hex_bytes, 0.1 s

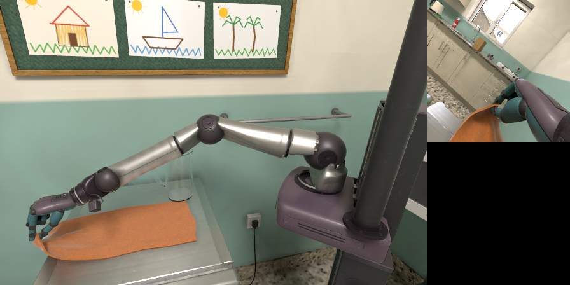R -493 474 493, -46 85 -25, -75 -53 -40, 0, tips 17 37 125, 20 51 126, 6 45 63, -10 43 56, -22 42 51. Camera 576, 0 36 93, 100 -1 0

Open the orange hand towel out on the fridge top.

82E8007037CF8077F3FFF800800800800800800800800800800800800800800800
